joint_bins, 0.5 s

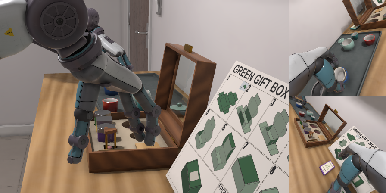R joints 95 88 -48 99 105 -70 -22, 647 -564 164, 0 0 -100, 85 53 0, 119, tips 21 -14 152, 30 130 154, 6 130 155. L joints 146 72 -116 106 95 -46 2, 743 373 71, 1 -2 -100, -86 50 -2, 69, tips 21 -13 153, 30 -102 155, 6 -102 154. Torso joints 353. Base. Camera 582 -1235 423, 17 95 -26, 98 -17 1

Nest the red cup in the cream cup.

128 128 128 128 128 128 128 255 128 128 128 128 128 128 128 128 128 134 117 129 142 115 124 160 148 128 128 128 128 128 128 128 128 128 129 128 128 128
